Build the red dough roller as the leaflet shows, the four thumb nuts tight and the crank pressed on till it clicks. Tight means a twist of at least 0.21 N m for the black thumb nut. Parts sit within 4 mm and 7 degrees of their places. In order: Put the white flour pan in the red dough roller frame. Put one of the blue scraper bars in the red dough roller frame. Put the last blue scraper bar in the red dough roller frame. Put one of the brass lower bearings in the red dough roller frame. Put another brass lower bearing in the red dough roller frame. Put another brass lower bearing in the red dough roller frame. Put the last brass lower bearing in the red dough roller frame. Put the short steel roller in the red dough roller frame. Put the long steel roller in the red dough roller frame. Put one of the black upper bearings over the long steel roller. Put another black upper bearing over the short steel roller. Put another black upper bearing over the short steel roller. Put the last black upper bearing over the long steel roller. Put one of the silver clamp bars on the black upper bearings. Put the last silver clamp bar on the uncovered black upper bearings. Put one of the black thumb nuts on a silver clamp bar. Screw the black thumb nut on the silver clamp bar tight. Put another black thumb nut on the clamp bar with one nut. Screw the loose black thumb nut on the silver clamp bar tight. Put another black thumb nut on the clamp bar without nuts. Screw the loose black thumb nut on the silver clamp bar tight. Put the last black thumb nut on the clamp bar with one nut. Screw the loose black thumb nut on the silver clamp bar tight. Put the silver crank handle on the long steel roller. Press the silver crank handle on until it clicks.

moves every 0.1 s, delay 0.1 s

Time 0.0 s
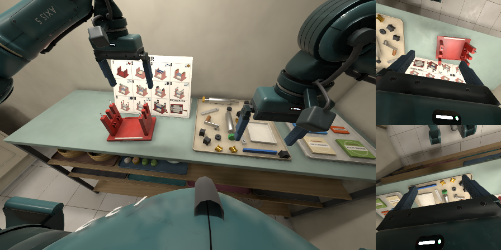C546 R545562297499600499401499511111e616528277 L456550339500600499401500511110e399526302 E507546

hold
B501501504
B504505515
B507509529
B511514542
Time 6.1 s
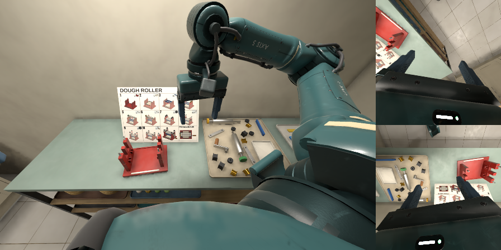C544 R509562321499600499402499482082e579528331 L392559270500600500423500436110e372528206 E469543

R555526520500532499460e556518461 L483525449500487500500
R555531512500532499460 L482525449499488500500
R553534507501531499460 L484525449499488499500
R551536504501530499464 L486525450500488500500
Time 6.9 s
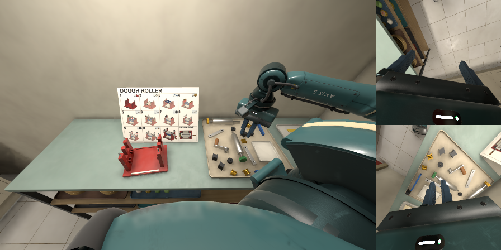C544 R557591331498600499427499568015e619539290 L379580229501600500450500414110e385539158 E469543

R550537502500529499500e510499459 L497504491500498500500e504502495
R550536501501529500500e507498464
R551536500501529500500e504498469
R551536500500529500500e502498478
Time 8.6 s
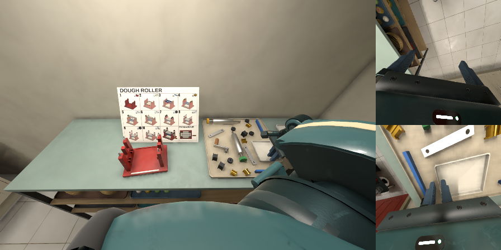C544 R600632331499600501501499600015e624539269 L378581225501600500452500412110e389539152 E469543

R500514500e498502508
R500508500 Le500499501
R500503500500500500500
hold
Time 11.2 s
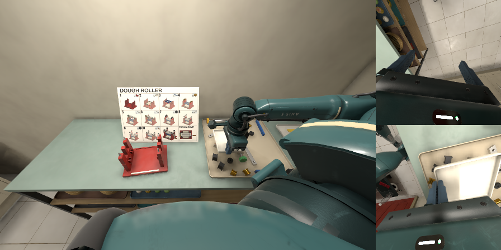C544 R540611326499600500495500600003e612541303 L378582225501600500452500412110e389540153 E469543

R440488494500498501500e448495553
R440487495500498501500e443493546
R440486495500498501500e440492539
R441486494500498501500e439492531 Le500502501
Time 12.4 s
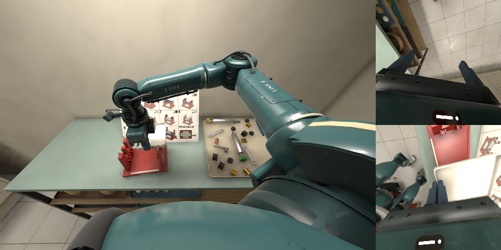C544 R461595319499600500486500599003e535533338 L378581225500600500452500412110e389540153 E469543

R469508497 L500500500
R484512499
R495509500
R500503501500499500500
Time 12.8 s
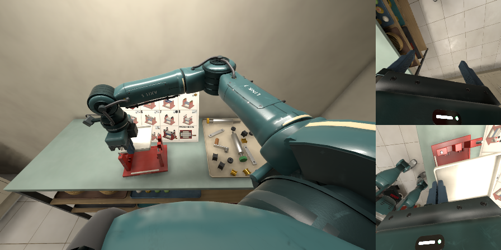C544 R450597317499600501485499599003e521535335 L378581225501600500452500412110e389540153 E469543

R501500501
hold
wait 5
R501500502
R502503504501500500500
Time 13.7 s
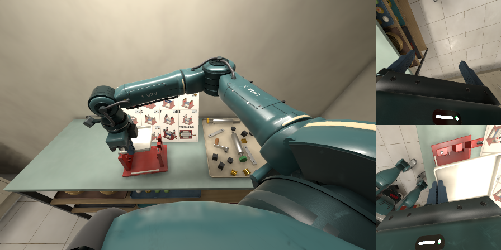C544 R450598317499600501484499599003e521536335 L378581225501600500452500412110e389540153 E469543

R501513503
R500524500
R499534499
R500540500
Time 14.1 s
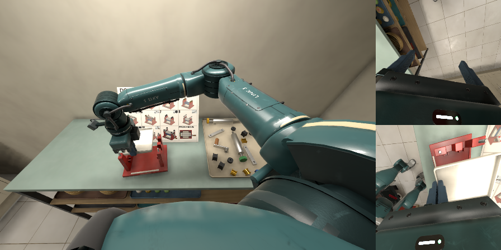C544 R450604318499600501484499599003e521538335 L378581225501600500452500412110e389540153 E469543

R500542501
R500541501
R501538500e498516497
R501533500
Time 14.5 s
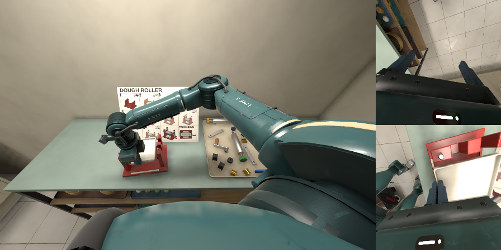C544 R450622319499600501484499599003e519548334 L378581225501600500452500412110e389540153 E469543

R501524500
R500516499
R499510499
R500508500
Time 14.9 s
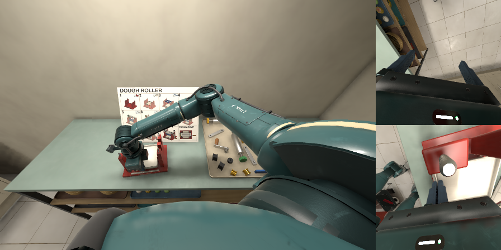C544 R450633319499600501484499599003e518553332 L378582225501600500452500412110e389540153 E469543

R500504500
hold
hold
R500500500500500500514
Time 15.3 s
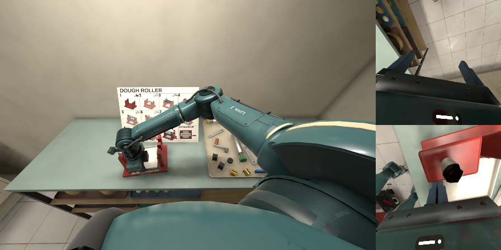C544 R450636318499600501484498599003e518555332 L378582225501600500452500412110e389540153 E469543

R500500500500500500512
hold
hold
R500492500
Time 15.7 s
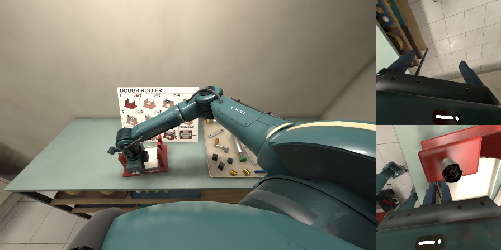C544 R450636318499600501484499599015e518555332 L378582225501600500452500412110e389540153 E469543

R500478500
R500462500
R500448499
R501439500
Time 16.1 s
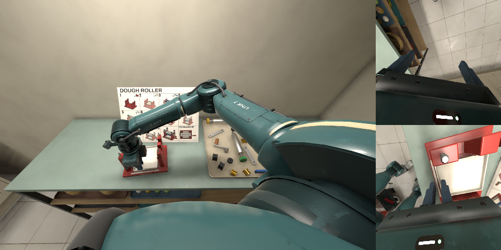C544 R450624318499600501484498599015e519550333 L378582225501600500452500412110e389540153 E469543

R501437500
R514449506500505500506
R537472516500512501500
R554492522499516502500
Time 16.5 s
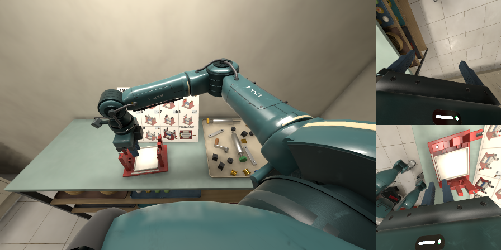C544 R455600320498600502489498599021e524537336 L378582225501600500452500412110e389540153 E469543

R558503524499518502500e563497507
R558509523500519502500
R558511522500518502500
R559511524500518501500
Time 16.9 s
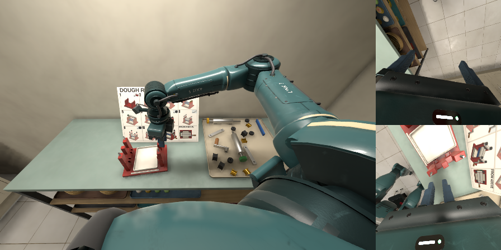C544 R480601330495600503517498599021e551535339 L378581225501600500452500412110e389540153 E469543

R558511525500518501500
R558511525500518501500
R557510526501518502500
R557509527501518502500e550502471
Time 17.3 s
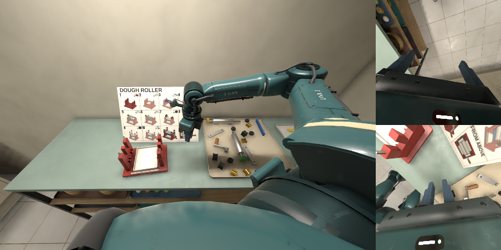C544 R506606340493600504543499590021e579538332 L378581225501600500452500412110e389540153 E469543

R557509527501518501500e544500471
R557509527501518501500
R558509526501518501500
R557509526502518501500
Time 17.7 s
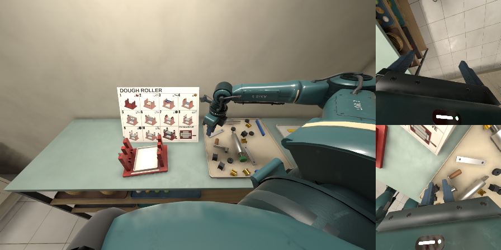C544 R531610352492599508566500575021e599540319 L378582225501600500452500412110e389540153 E469543

R557508526502518501500
R557508525502518501500
R559507525502518501500
R560508524502518501500
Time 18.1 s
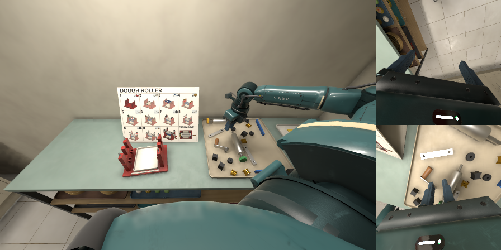C544 R557614362493599513584499554021e610540306 L378582225501600500452500412110e389540153 E469543

R559509525502518501500
R558510525502518500500
R559509525502518500500
R559508524502519500500
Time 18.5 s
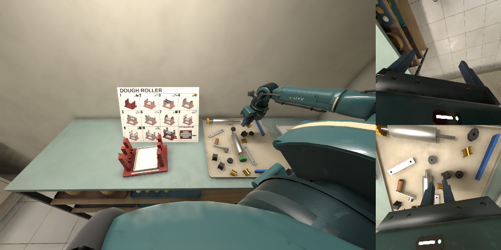C544 R583618373495598517596500529021e614540300 L378582225501600500452500412110e389540153 E469543

R558509524503518500500
R554513524503517500500
R548517522502515500500
R535519518501511499500
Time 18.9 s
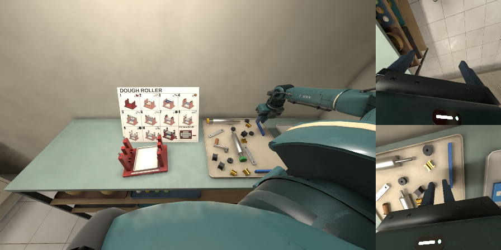C544 R605622382499598520600500505021e613540302 L378582225501600500452500412110e389540153 E469543

R518518511501506499500
R506513506501503499500
R501506502
hold
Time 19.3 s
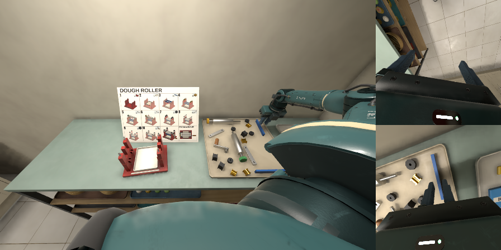C544 R615629387502598522600499494021e608543309 L378582225501600500452500412110e389540153 E469543

hold
hold
hold
R499500500
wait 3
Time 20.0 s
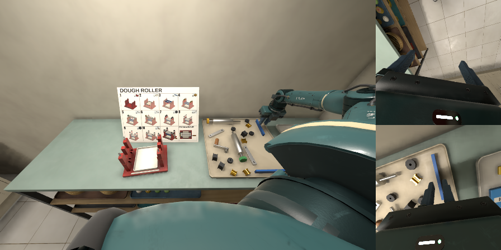C544 R615629387503598522600499494021e608543309 L378582225501600500452500412110e389540153 E469543

R500505500496500501500
R499509501493500501500
R498515502494499500500
R499518502
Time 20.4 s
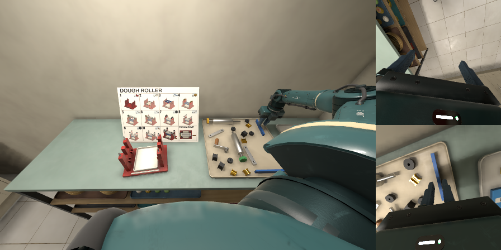C544 R614631387502599517600500494021e605544312 L378582225501600500452500412110e389540153 E469543

R500517502500500500500
R500513502
R500507501
hold
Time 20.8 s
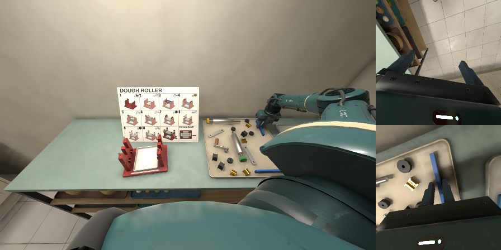C544 R614638388501599515600499494021e601548316 L378582225501600500452500412110e389540153 E469543

hold
R500500500500500500480
hold
hold
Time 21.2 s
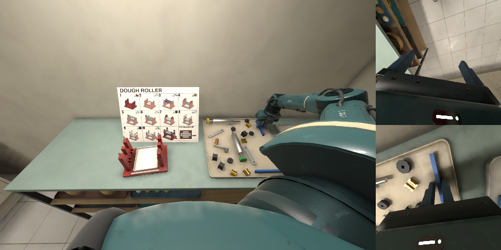C544 R614639388502599515600499494014e601548316 L378582225501600500452500412110e389540153 E469543

hold
hold
hold
R501485500
R499470499500499500500
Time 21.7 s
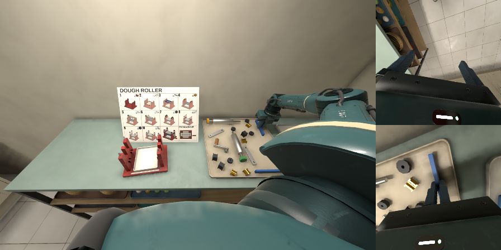C544 R614639388502599515600499494008e601548317 L378582225501600500452500412110e389540153 E469543

R486461494500496500500
R470461490500491500500
R456470486500486500500
R446481483499483500500
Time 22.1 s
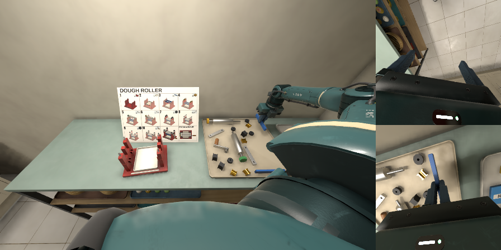C544 R608624386501599515600499501008e608542309 L378582225501600500452500412110e389540153 E469543

R440488481499481501500
R438491480499480501500
R439492480499481500500
R439491480500481500500
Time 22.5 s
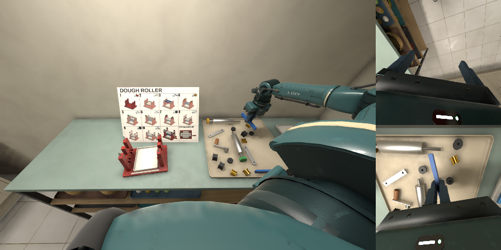C544 R583617378497599515596499529008e611540305 L378582225501600500452500412110e389540153 E469543

R439490482500481501500
R439489483499481501500
R439490482499481500500
R439492481500481500500e482500522
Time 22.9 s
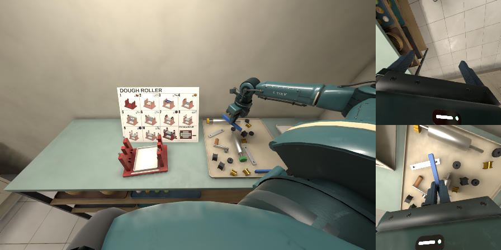C544 R560613372493599513586499552008e608541310 L378582225501600500452500412110e389540153 E469543

R438492480500481501500e478498525
R438490481500481501500e472497527
R440490481500481500500
R441491480499481500500
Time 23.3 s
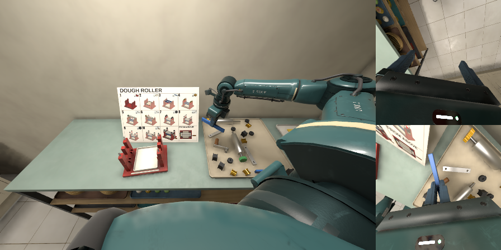C544 R533609364489599511567499574008e598541320 L378582225501600500452500412110e389540153 E469543

R440491480499481500500
R439490481500481500500
R439489480500481501500
R439489480500481501500
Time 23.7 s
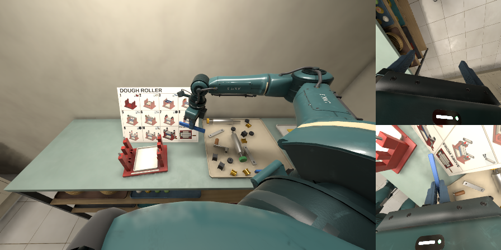C544 R506605356488599507543499590008e580541332 L378582225501600500452500412110e389540153 E469543

R440488480500481500500e447495516
R441488481500481500500e445494512
R440489481500482501500e444495507
R440493480500482501500e443498502
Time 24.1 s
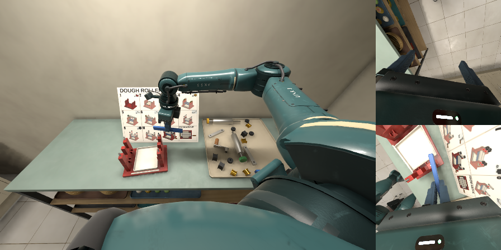C544 R476599346486599502511499599008e557539339 L378582225501600500452500412110e389540153 E469543

R445504482500483501500e446504498
R454519485500485501500e454510495
R474535492
R492544498501498501500
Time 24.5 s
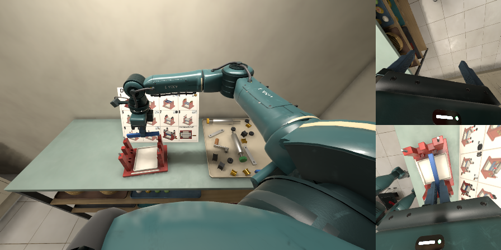C544 R452601339486599498485500599008e533540338 L378582225501600500452500412110e389540153 E469543

R501539501
R502526501500500500500
R501512501
R500504500
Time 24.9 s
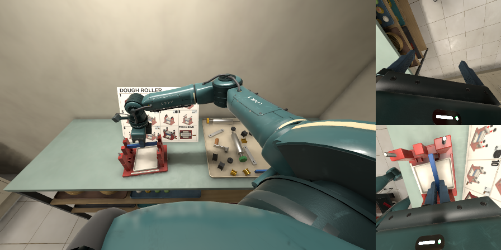C544 R450616338485599498483499599008e530548337 L378581225501600500452500412110e389540153 E469543

hold
hold
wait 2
R501499501
hold
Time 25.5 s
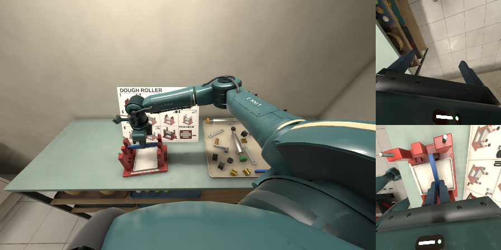C544 R450618338485599498483499599008e530548337 L378581225501600500452500412110e389540153 E469543

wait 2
R500500501
R500501503500501500500
R500502505501501499500
R500503503
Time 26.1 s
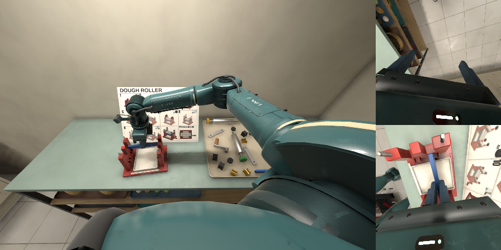C544 R450617339485599498484499599008e530548337 L378581225501600500452500412110e389540153 E469543

R500504501
R500505501
R500505501
R500505501
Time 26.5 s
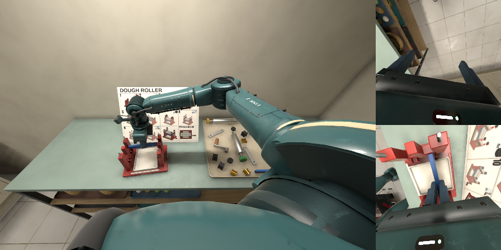C544 R450619340486599499485499599008e529549337 L378581225501600500452500412110e389540153 E469543

R500505501
R500500500
hold
hold
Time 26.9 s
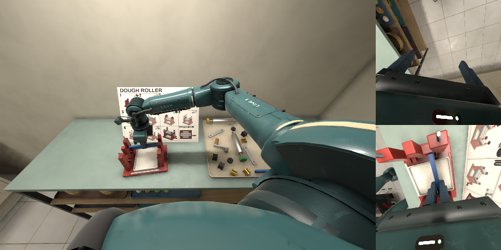C544 R450620340487599499484499599008e529550337 L378581225501600500452500412110e389540153 E469543

hold
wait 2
R500499501
R500498501
R500497501
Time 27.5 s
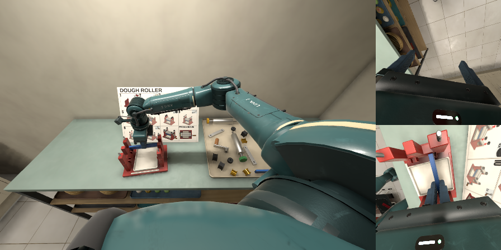C544 R450620340486599499484499599008e530549337 L378581225501600500452500412110e389540153 E469543

R500497500
hold
hold
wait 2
R499501500499500500500
